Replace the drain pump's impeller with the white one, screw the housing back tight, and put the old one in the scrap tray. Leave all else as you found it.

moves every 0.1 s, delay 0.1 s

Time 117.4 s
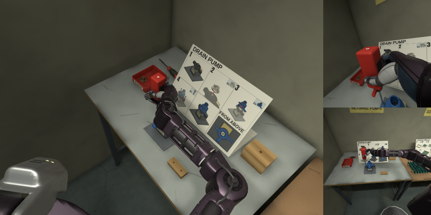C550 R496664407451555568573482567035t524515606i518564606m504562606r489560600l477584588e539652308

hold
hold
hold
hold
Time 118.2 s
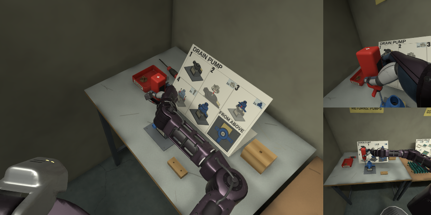C550 R496664407451555568573483567035t524515606i518564606m504562606r489560600l477584588e539652308

R497508501
hold
R498508502
hold
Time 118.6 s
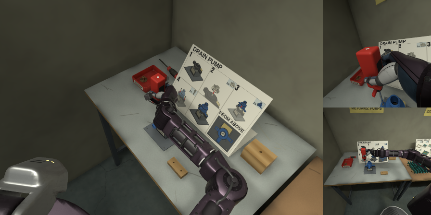C550 R496664407451555568573483567035t524515606i518564606m504562606r489560600l477584588e539652308

hold
hold
hold
hold
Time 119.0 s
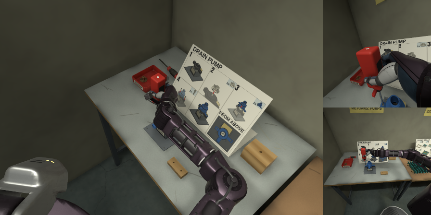C550 R496664408451555568573483567035t524515606i518564606m504562606r489560600l477584588e539652308

hold
hold
hold
hold
